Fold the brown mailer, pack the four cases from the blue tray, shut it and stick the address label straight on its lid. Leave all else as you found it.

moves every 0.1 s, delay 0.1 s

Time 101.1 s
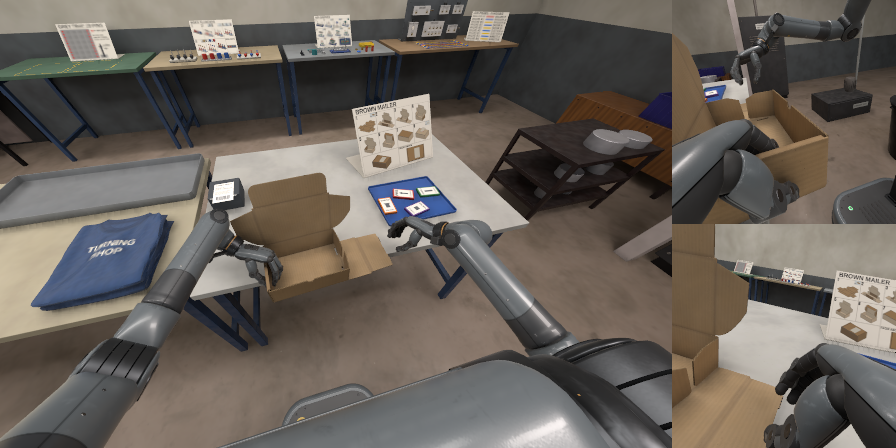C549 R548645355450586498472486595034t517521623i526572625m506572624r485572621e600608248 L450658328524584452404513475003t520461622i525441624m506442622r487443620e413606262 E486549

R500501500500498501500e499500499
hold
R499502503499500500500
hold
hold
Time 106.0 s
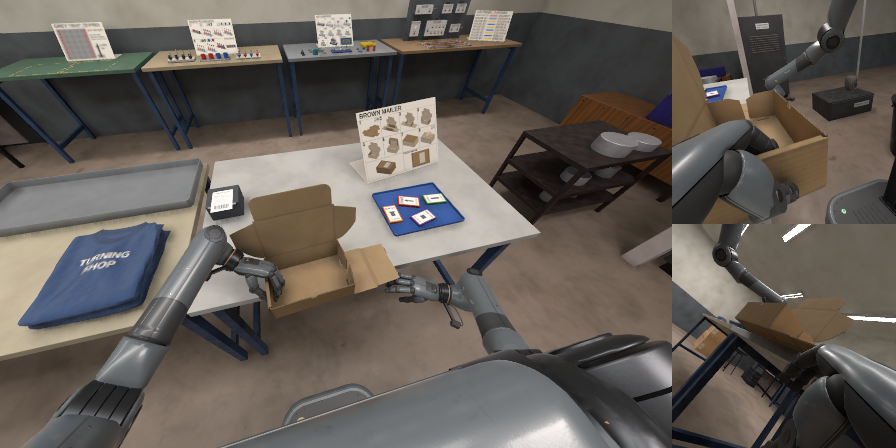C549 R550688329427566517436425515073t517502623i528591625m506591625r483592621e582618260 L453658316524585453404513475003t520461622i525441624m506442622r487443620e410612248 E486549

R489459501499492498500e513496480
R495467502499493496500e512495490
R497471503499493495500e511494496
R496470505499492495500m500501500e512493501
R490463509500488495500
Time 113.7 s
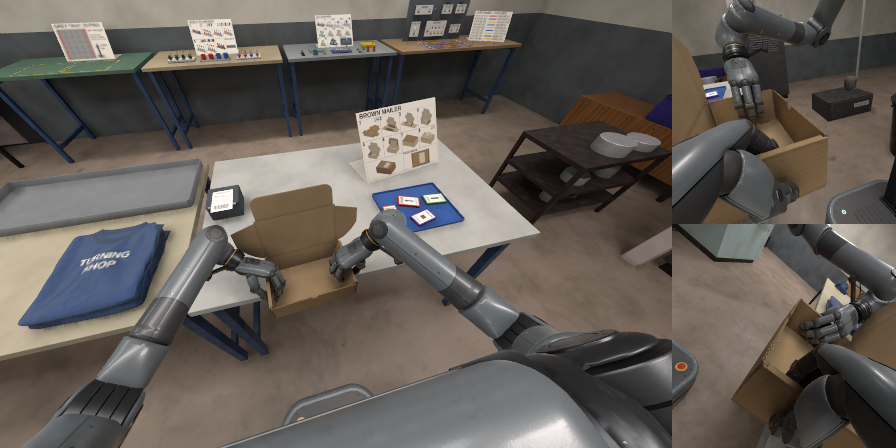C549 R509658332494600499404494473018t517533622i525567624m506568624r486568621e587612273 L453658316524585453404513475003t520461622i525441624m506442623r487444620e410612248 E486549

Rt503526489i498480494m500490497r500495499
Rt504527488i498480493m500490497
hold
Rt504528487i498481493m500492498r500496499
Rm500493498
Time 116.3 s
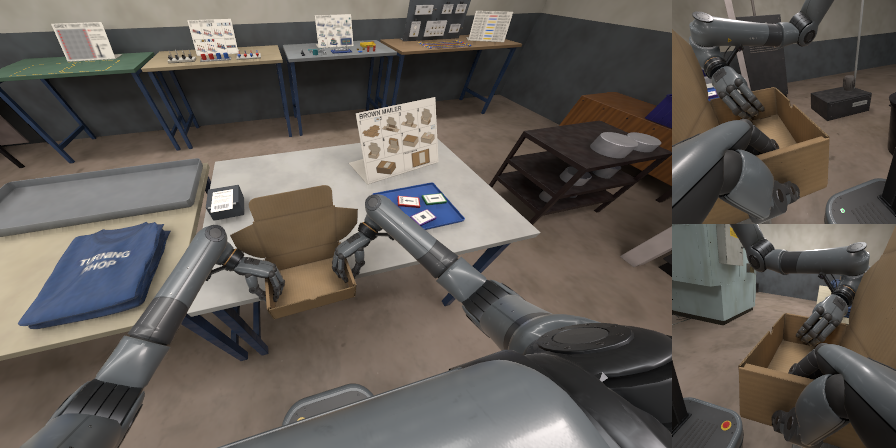C549 R510657330501583445402488482006t516537622i525559624m506560623r486561620e575609288 L453658316523585453404513476003t520462622i525442624m506442622r487444620e410611248 E486549

R500516499
R500519499i500495498m500499500
R500518498
R501517498494500497500
L498502502
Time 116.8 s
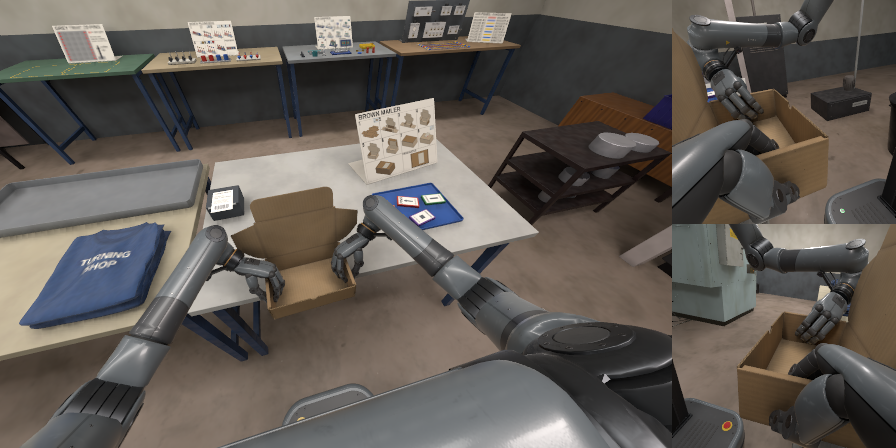C549 R509658331500585447403488481006t518536623i524558624m506559623r486562620e574609290 L453658317523585453404513475003t520462622i525442624m506442622r487444620e410612250 E486549

hold
R501516497494500497500
R501514497503500499500
R501510496514501501500
R501505494519500502500
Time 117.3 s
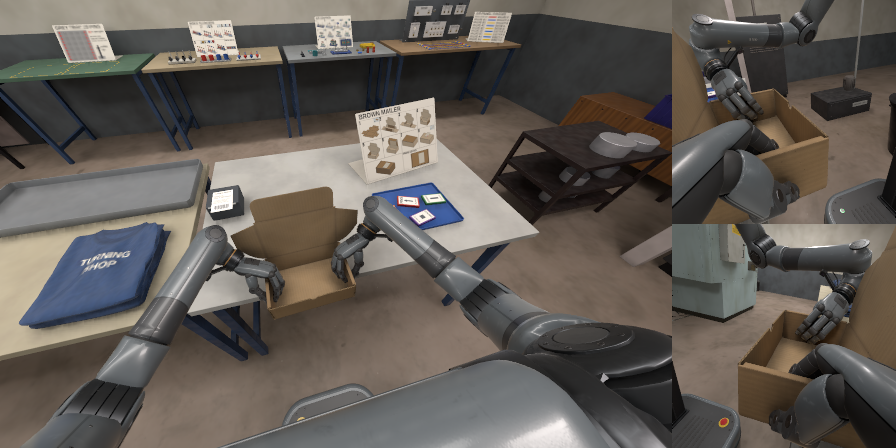C549 R509659331499588452403488480006t518536623i525558624m506559623r486562620e576609288 L453658316523585453404513476003t520461622i525441624m506442622r487444620e410612249 E486549

R501500494522500503500 L499501501
R501497496524500504500
R500496497524500505500
R500497498516500503500
R500498499
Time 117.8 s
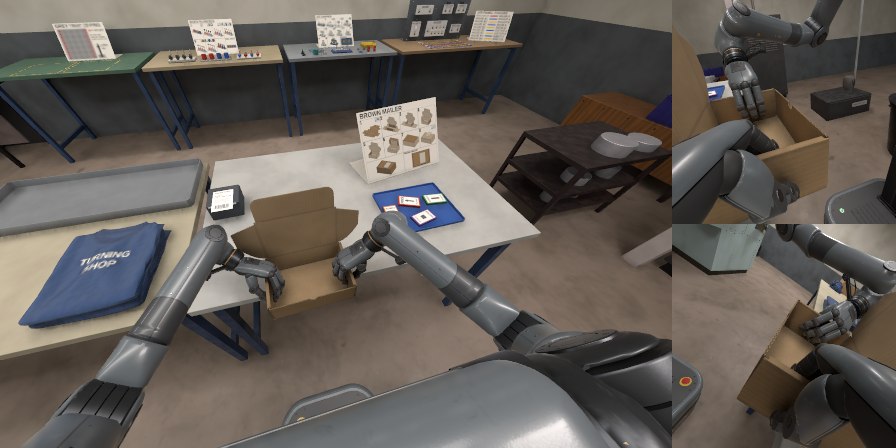C549 R510659329492599493403491477006t517536623i525558624m506560624r486562620e588612271 L453658316523585453404513476003t520462622i525442624m506442622r487444620e410612248 E486549

hold
hold
Rt502510497i499494498m500498499 L500501499499497500500t502476489i499512495m500504498r500504498
Rt503521492i499488496m500494498r500499500 L501499497499495500500t500492497i500504498m500501499r500501500
Rt505532484i498481492m500491496r500497499 L502498496499495500500t501500500i500499500m500499500r500499500
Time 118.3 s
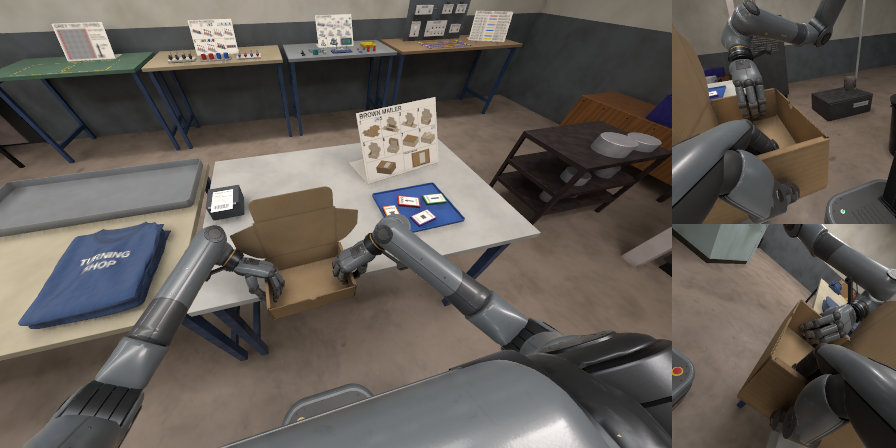C549 R510658329492600498403491476006t517537623i525558624m506560624r486562620e589612269 L453658315524585453404513474003t520462622i525442624m506442622r487444620e410612247 E486549

Rt505532483i498480491m500490496 L502497496499495499500t500500499i500498500
Rt506532483i498479491m500490496r500497499 L501497496499494499500t500500499i500497500m500498500r500498500
L501496496499494499500t500500499i500497500m500497500r500497500
Rm500489495 L502496496500495499500t500505500i501494501m500493501r499492500
L502497497500496499500t499513501i501489501m500487502r499487500
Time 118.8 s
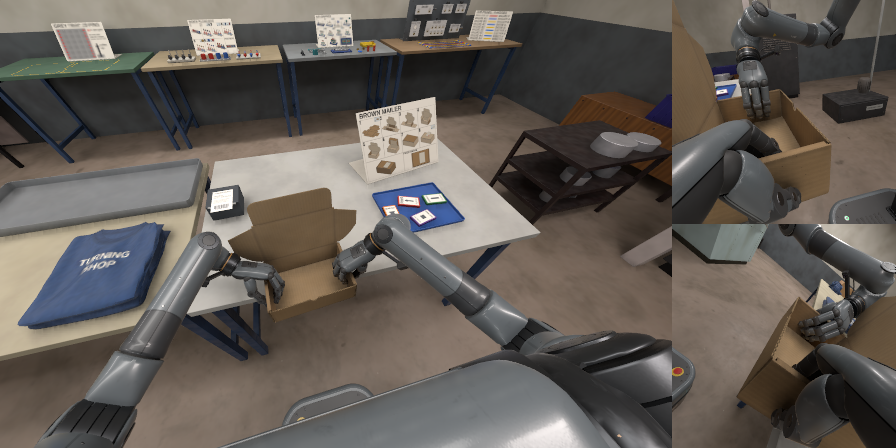C549 R510658329492600497403491476003t517538622i524557624m506559624r486562620e589612269 L454656313529584454407513465010t520466623i525439623m506440622r486441621e409613241 E486549

L501499498500497500500t497516501i501490501
Lt497509500r499492500
Lt498503500
Li500499500
L501499499
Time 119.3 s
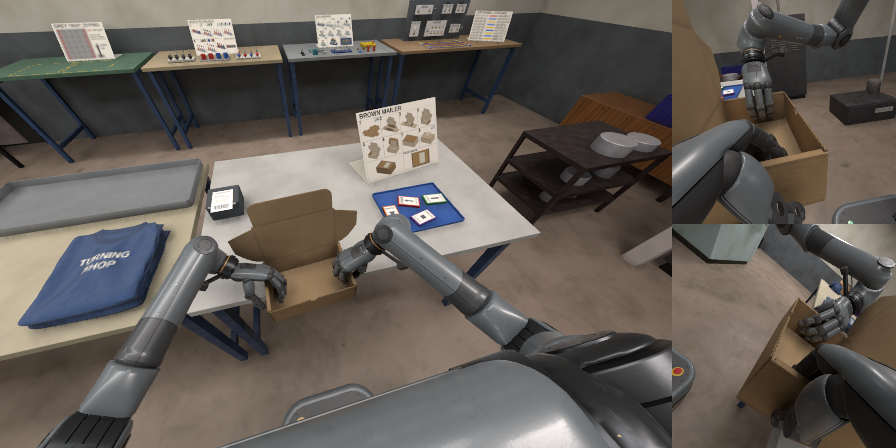C549 R510658329492600497403491476003t517538622i524557624m506559624r486561620e589612269 L454655312531584456409513461036t517480623i526428625m506427624r485427621e409614238 E486549

L501496496502499500500
L501491493506498502500
Rt507532483 L500482494518498506500
L499474497529498509500
L500470499528499509500
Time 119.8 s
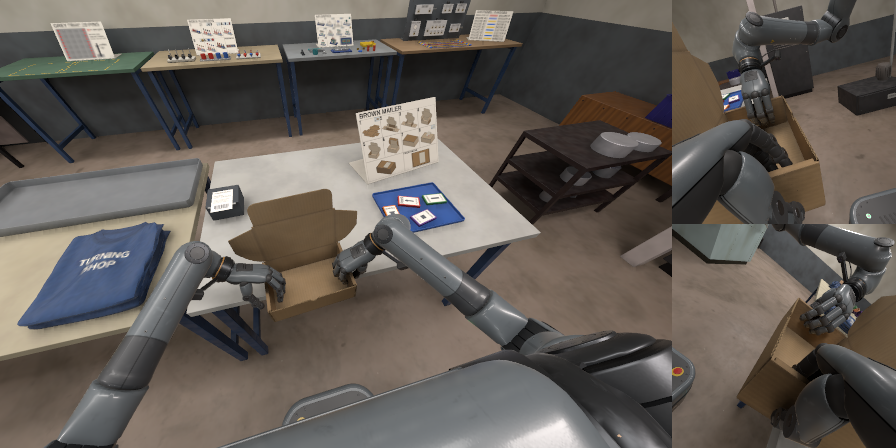C549 R510658329492600497403491476003t517538622i524557624m506559624r486561620e589612269 L454650311527593474409515461036t517480623i526427625m506427624r485427621e407615231 E486549

L500471500521500507500
L499472502517500506500
L500474502516500505500
L500484501510500503500
hold
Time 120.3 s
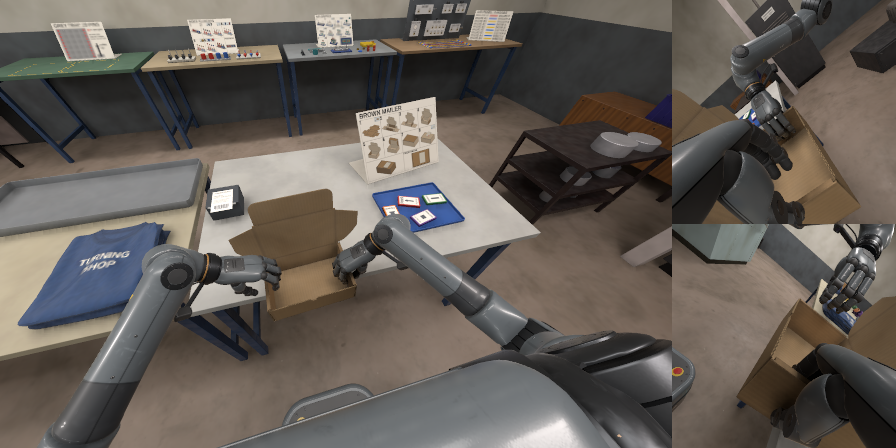C549 R510658329492600497403491476003t517538622i524557624m506559624r486561620e589612269 L454635313515598511407518467036t517480623i526427625m506427624r485427621e404614219 E486549

hold
L500501500
Rt508532483i498479490r500498500 B501500500
B509500500
B522500500
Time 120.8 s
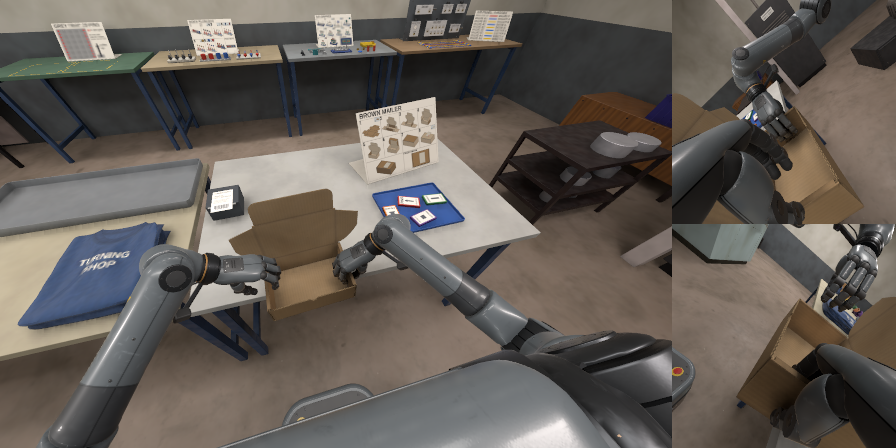C549 R510658329492600498403491476003t518538622i524557624m506559624r486561620e589612269 L454634313515598512407518467036t517480623i526427625m506427624r485427621e404614218 E486549

B537500500
B548500501
B555500501
B556500501
B553500500
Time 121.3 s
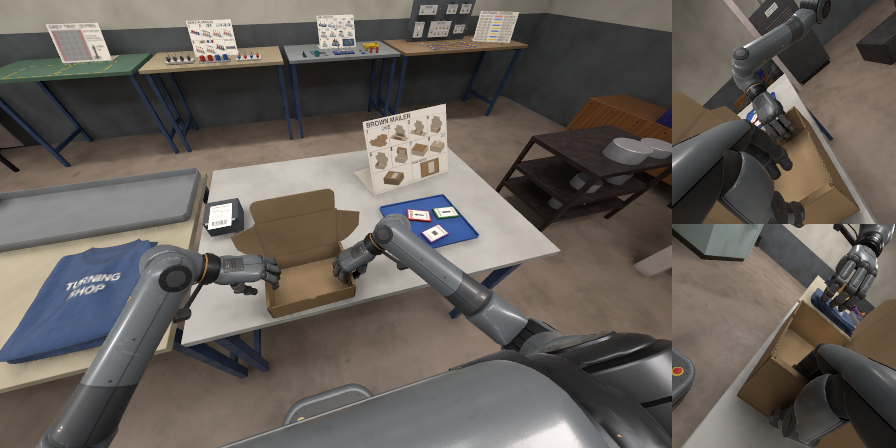C549 R510659329492600497403491476003t518538623i524557624m506559624r486560620e590612266 L454634313515598512407518467036t517480623i526427625m506427624r485427621e405614215 E486549

B545500500
B533500500
B518500500
hold
hold
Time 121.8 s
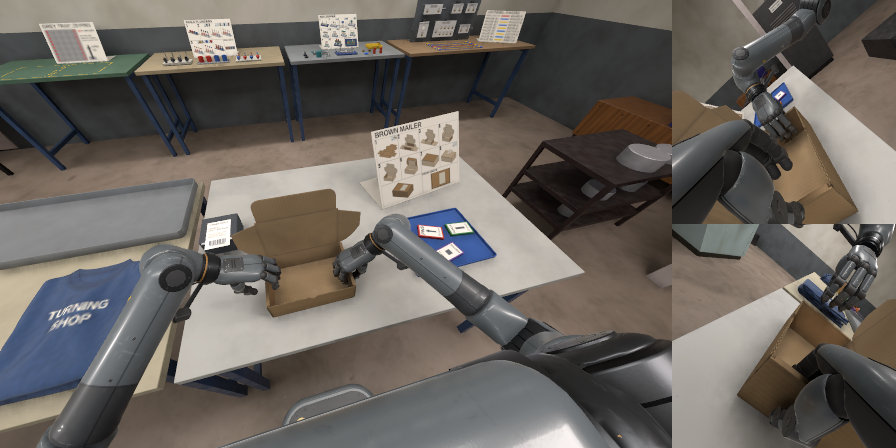C550 R510659329492600497403491476003t519538623i524557624m506558624r486560620e589611268 L454635312515598511407518467036t517480623i526427625m506427624r485427621e405614217 E486549

hold
Rr500497499
hold
hold
hold
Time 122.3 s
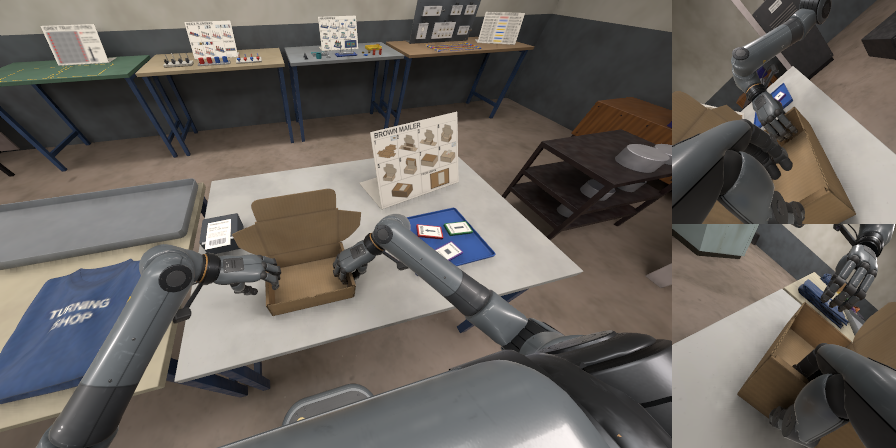C549 R510659329492600497403491476003t519538623i524557624m506558624r486559620e589612269 L454635313515598511407518467036t517480623i526427625m506427624r485427621e404614218 E486549

hold
L486496499495490498500
R499500501 L471493500491480496500
R492500505500499500500 L466493499489477495500
R485500509500498500500 L465494499489476495500
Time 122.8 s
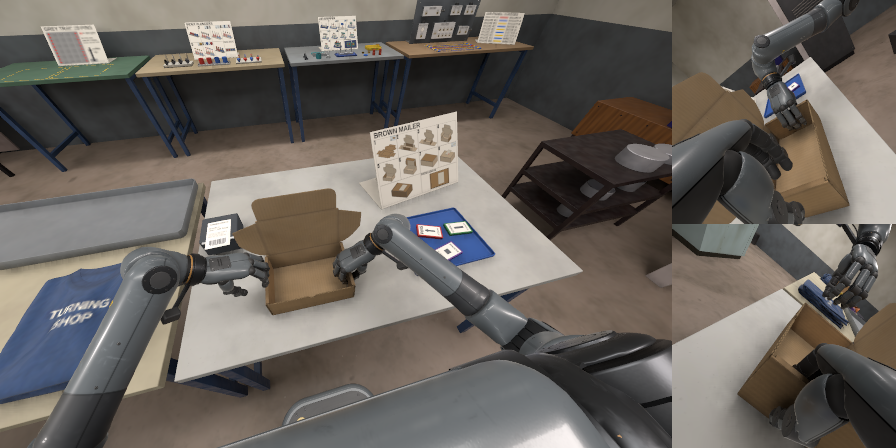C549 R509659330492600497403491476003t519538623i524557624m506558624r486559620e589612269 L446632312517598506416518448036t517480623i526427625m506427624r485427621e404613215 E486549

R489499507 L465497499489476496500
L465498500489477496500
R500500500 L465499500489477496500e503501493
L465500499489477496500
L466502499489477496500
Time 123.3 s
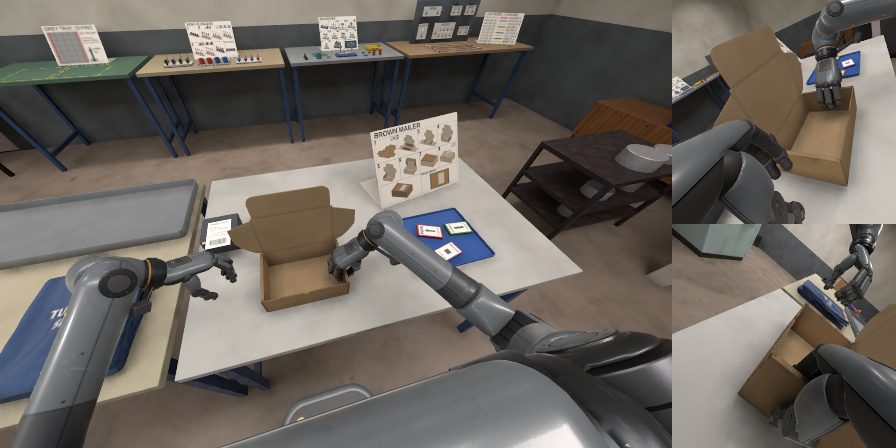C549 R505659332492600497404491475003t519538623i524558625m506558624r486558620e586612274 L426631312526596495449509414036t517480623i526427625m506427624r485427621e404613210 E486549

L468503500490478496500
L480502500494486498500
L493500500
hold
L501500500
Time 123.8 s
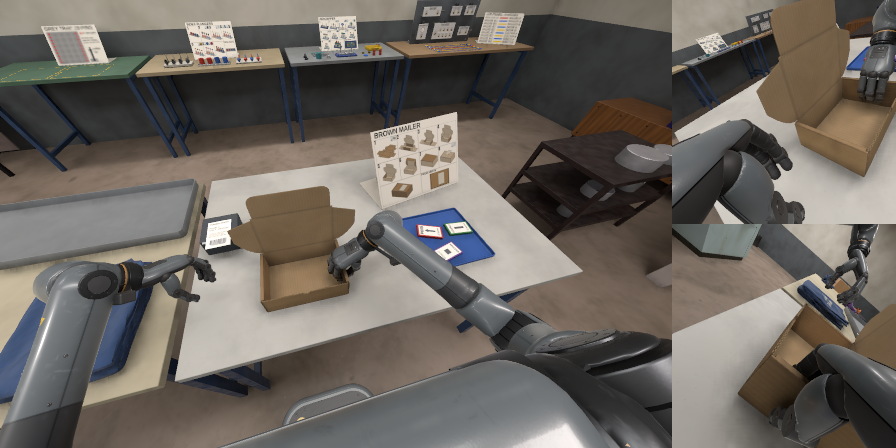C549 R505659332492600497404491475003t519538623i524558625m506558624r486558620e586612273 L416632312533594491473500404036t517480623i526427625m506427624r485427621e404613208 E486549

Rt504525489i499483493m500493497r500499500
R500500500t501509497i500494498m500498499
R500501500t500499500i500501500m500501500r500501500
Rt500499500i500501500m500501500r500502500
R500501500t500499500i500502500m500502500r500502500
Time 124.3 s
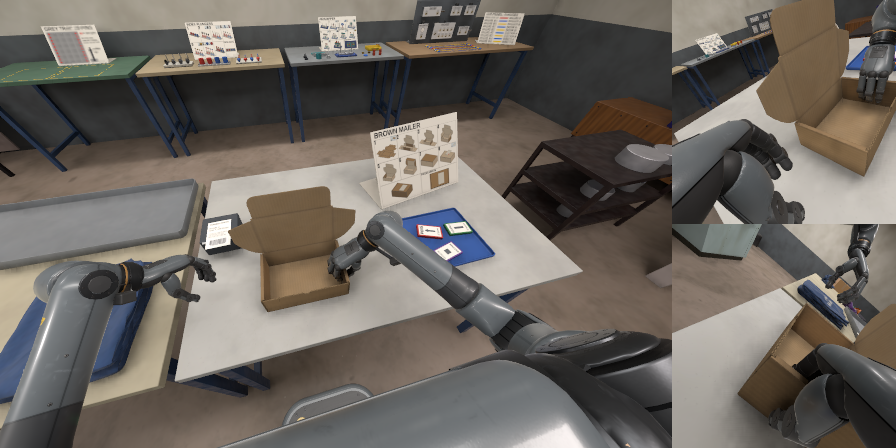C549 R505659332492600497404491475007t519536623i525559625m506559624r486559620e586612273 L416632312533594491473500404036t517480623i526427625m506427624r485427621e404613208 E486549

Rt500499500i500502500m500502500r500503500
R500498500t500494500i501506500m500506500r499506500
R500483500500502502500t499486500i501512499m500511500r499511501
R499466500499504504500t499483500i501515499m500516500r499515501
R499458500499504505500t499482500i502516500m500517501r499514501
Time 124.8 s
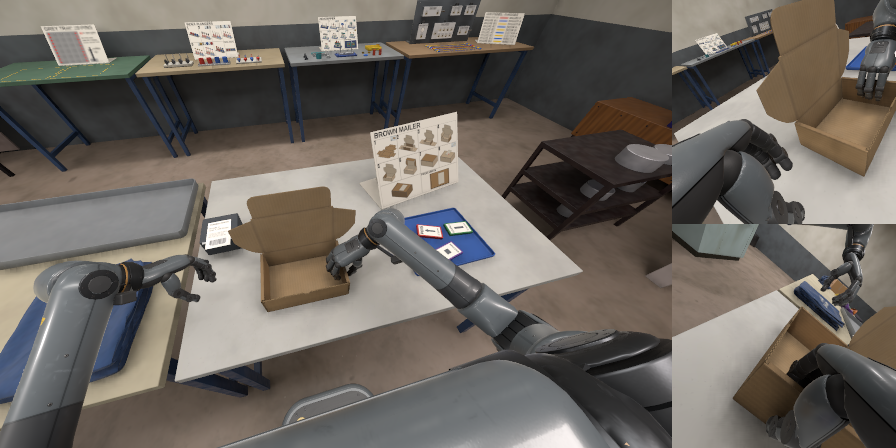C549 R505654332490599497403489477025t518526623i525569624m506568624r485569621e586612273 L416632311533594491473500404036t517480623i526427625m506427624r485427621e404613208 E486549

R503459501499506504500t499483500i502516500m500518500r498518500
R519470504499514501500t499485500i501513500m500514500r499516500
R536482507498523499500i501508500m500508500r499509500e519498473
R545490511498526499500e517499469
R546493515498527499500
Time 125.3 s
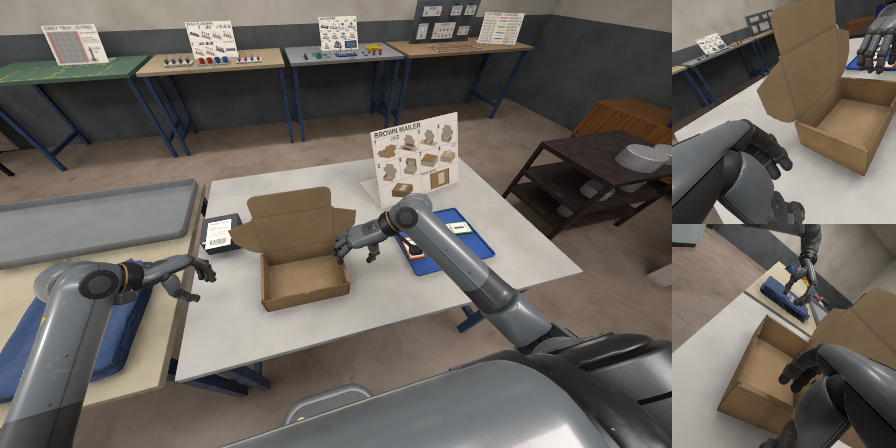C549 R516637335486599499401486504069t517504623i527589624m506590624r484590621e593610267 L416632311533594491473500404036t517480623i526427625m506427624r485427621e404613208 E486549

R544496519498527498500
R543498521498527497500
R543500523499527497500
R542500524499526498500
R542501525499527498500
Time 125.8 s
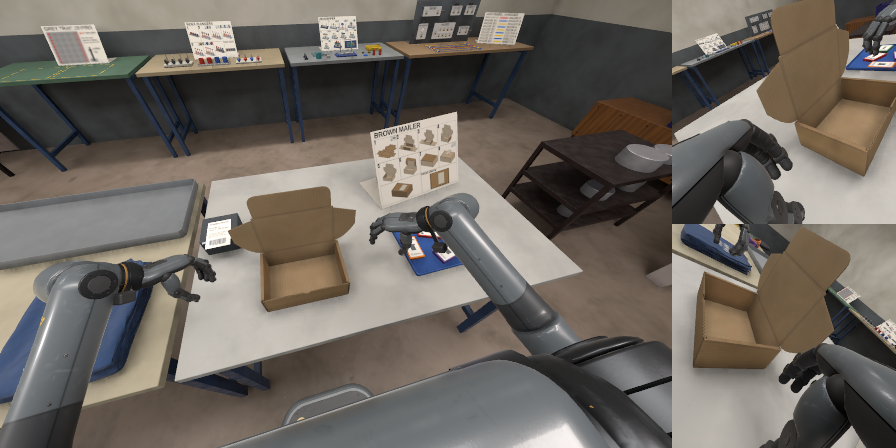C549 R540636346490599502416490553070t516503623i527589624m506590625r484590621e599608255 L416632312533594491473500404036t517480623i526427625m506427624r485427621e404613208 E486549

R542502527498527497500e495504497
R540503528499527498500
R539504529499527498500
R538505529499527497500
R538505530499527497500
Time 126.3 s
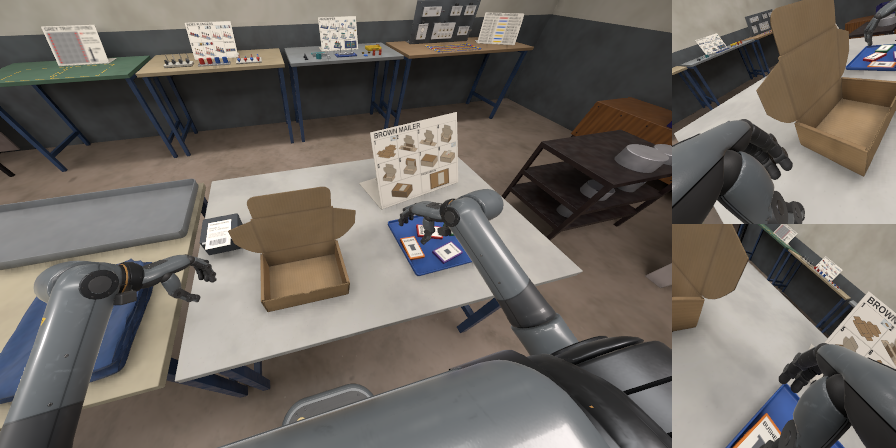C549 R563637361494600502452495588070t516503623i527589624m506590625r484590621e597610254 L416632312532594491473500404036t517480623i526427625m506427624r485427621e404613208 E486549

R537506531499527497500
R536509532499527497500
R533515531499527498500
R528518528499525498500
R517512517499515498500
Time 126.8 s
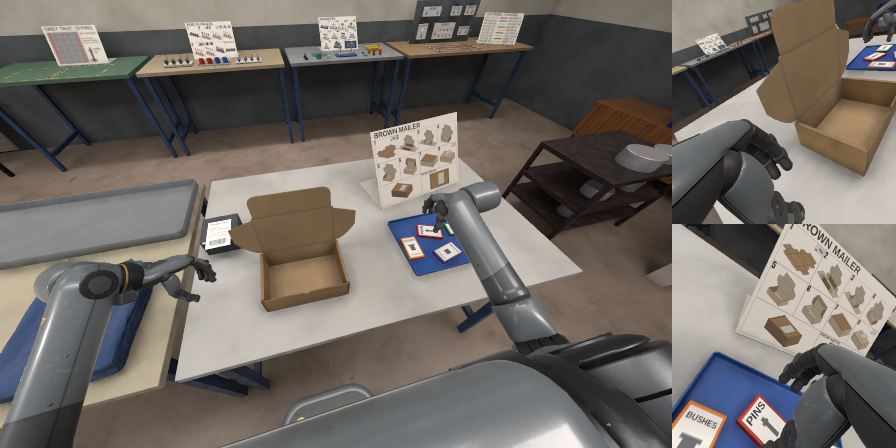C549 R583643377498600500502500600070t516503623i527589624m506590625r484590621e591612264 L416632312532594491473500404036t517480623i526427625m506427624r485427621e404613208 E486549

R505504506500505498500
hold
hold
R498513499500501500500
R497527499500502500500
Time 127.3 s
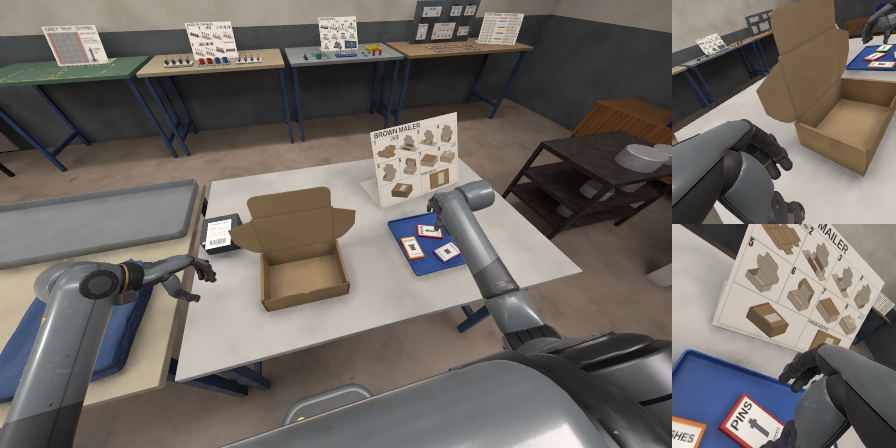C549 R586646380500600500511500599070t516503623i527589624m506590625r484590621e589612268 L416632312532594491473500404036t517480623i526427625m506427624r485427621e404613208 E486549

R498532499
R499530500501501500500
R499527500501501500500
R500522500
R500512500
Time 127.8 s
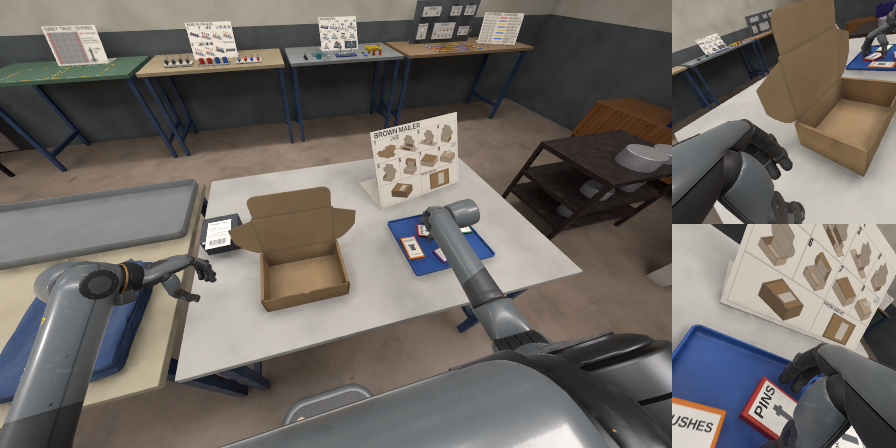C549 R585662379500600500513500599070t516503623i527589624m506590624r484590621e585615266 L416632312532594491473500404036t517480623i526427625m506427624r485427621e404613208 E486549

R500507499
hold
Rt501502500
Rt501506500i500496500m500497500r500498500
Rt500508500i499494500m500495500r500495500
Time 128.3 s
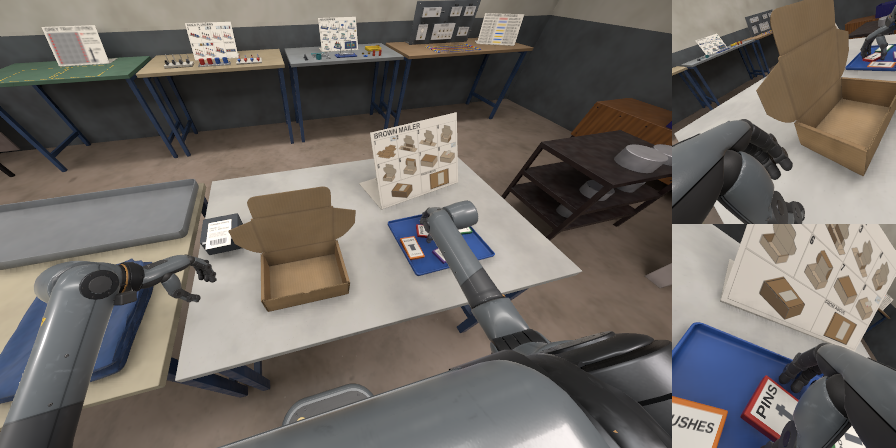C549 R585662380500600501513499599071t516502623i527589624m506590624r484590621e584615267 L416632312533594491473500404036t517480623i526427625m506427624r485427621e404613209 E486549

hold
Ri499494500m500495500r500495500
Rt501508501i499495501m500495501r500495500
Ri499495500r500495500
Ri500495500m500495501r500495500
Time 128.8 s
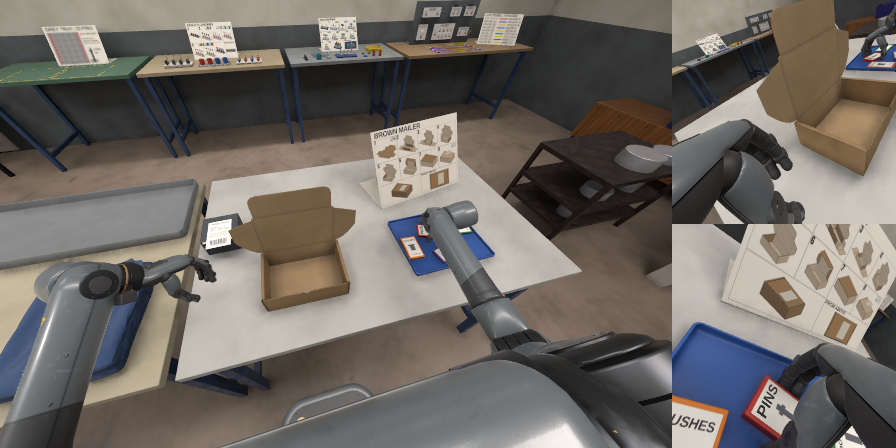C549 R585662380500600501513499599062t516505623i527582625m506585624r484583621e584615267 L416632312533594491473500404036t517480623i526427625m506427624r485427621e404613209 E486549

Ri500495500m500495500r500495500
Ri500495500m500495500r500495500
Ri500495500m500495500r500495500
Rt501501500m500495500r500495500
Ri499494500m500495500r500495500
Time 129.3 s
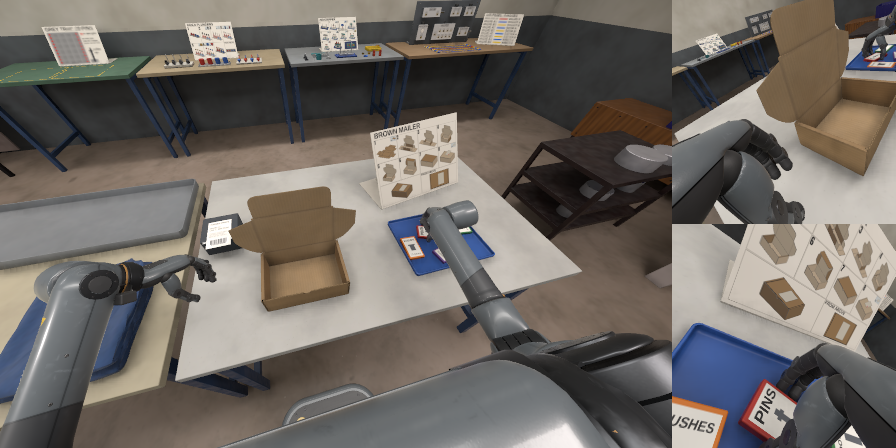C549 R585662380500600501513499599056t516505624i526577625m506578625r485575621e585615267 L416632312533594491473500404036t517480623i526427625m506427624r485427621e404613209 E486549

Rm500495500r500500499
Ri499494500m500495500r500501500
Ri499493500m500495500
Rm500500499
Ri499492499
Ri499491499
Rt501504500i500496499r500499500
Rt501510500i499493498m500498500r500498499
Rt501517500i499490498m500496500r500498499
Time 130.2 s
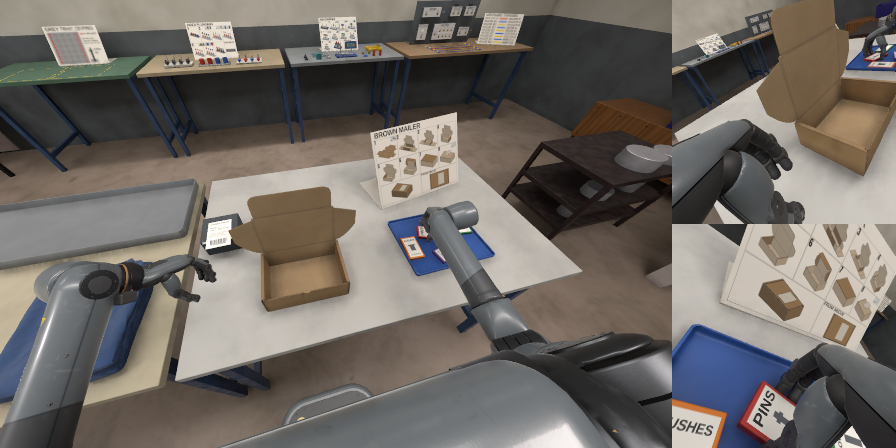C549 R585662380500600502513498599053t516504623i526572626m506574624r485575621e584615267 L416632312533594491473500404036t517480623i526427625m506427624r485427621e404613209 E486549

Rt501520499i499488497m500495499r500498499
R501506498
R501498498t502520499i499487497m500495499
R499487497
R490470492500499500500
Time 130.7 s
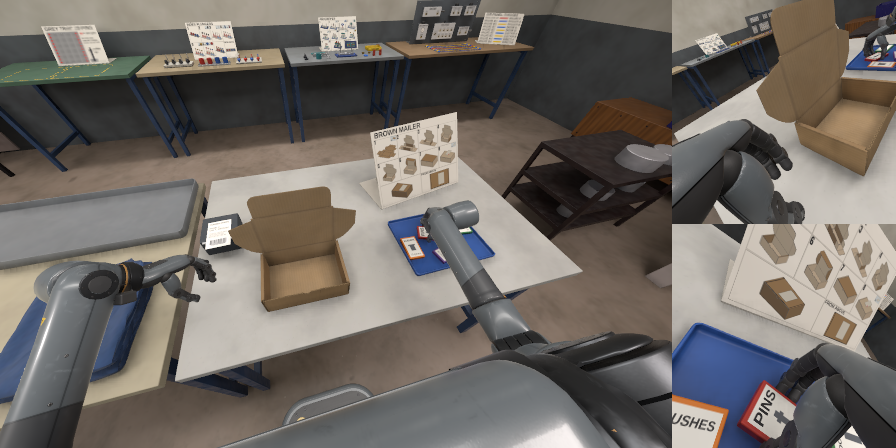C549 R585661379500600500513500599050t516506623i526572625m506573624r485573620e584615266 L416632311533594491473500404036t517480623i526427625m506427624r485427621e404613208 E486549

R480460484500497500500
R469464477500496499500
R462473473500496500500
R458481472499496500500
R455486472499495500500
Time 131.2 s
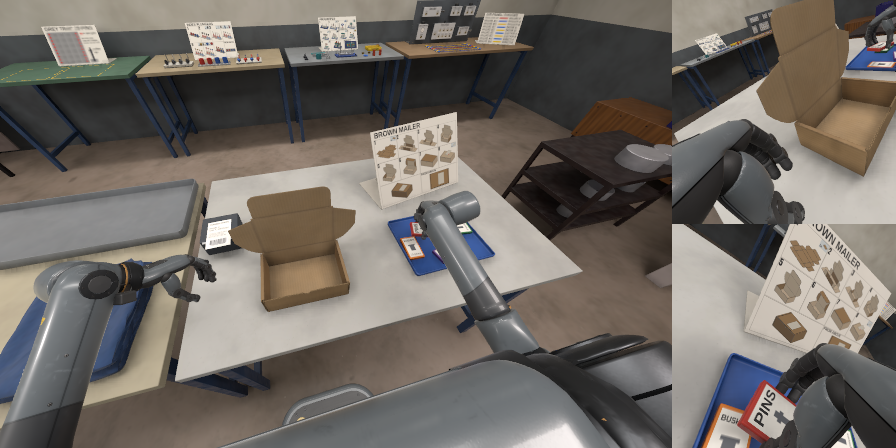C549 R570644369500600501508499600050t516506623i526572625m506573624r485573620e585617260 L416632312533594491473500404036t517480623i526427625m506427624r485427621e404613208 E486549

R453489472499495500500
R452491472499496500500
R452492474499496500500
R451494475499496501500
R451495476500496501500
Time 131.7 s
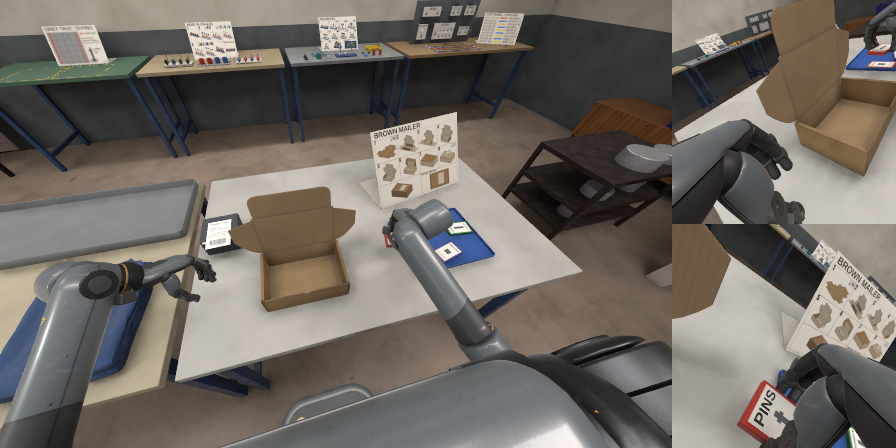C549 R545639354501600500500500600050t516506623i526572625m506573624r485573620e579620253 L416632312532594491473500404036t517480623i526427625m506427624r485427621e404613208 E486549

R451496477500496500500e488505499
R450497478499496500500e487505503
R449497479499495500500
R450498480500495500500
R450499481500496500500
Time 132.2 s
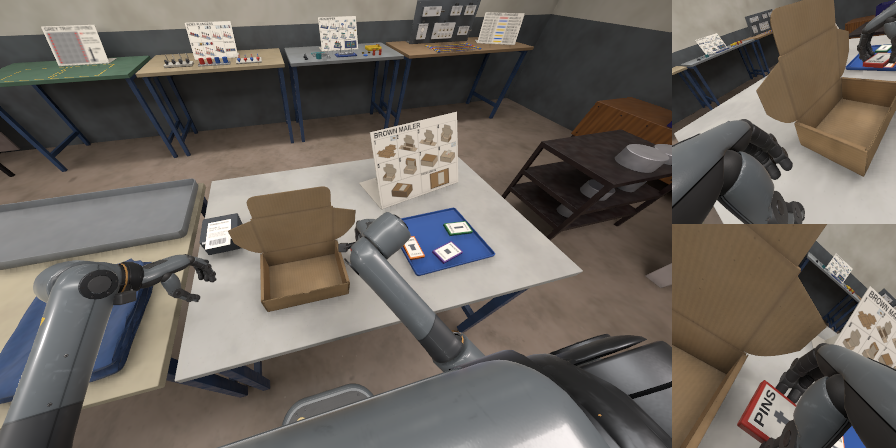C549 R517637342501600500492500600050t516506623i526572625m506573624r485573620e571623253 L416632312532594491473500404036t517480623i526427625m506427624r485427621e404613208 E486549

R450500481499496501500
R449500482499496501500e478502510
R448501484500496500500e485499521
R448502485500496500500e489497529
R449503486500496500500e486495531
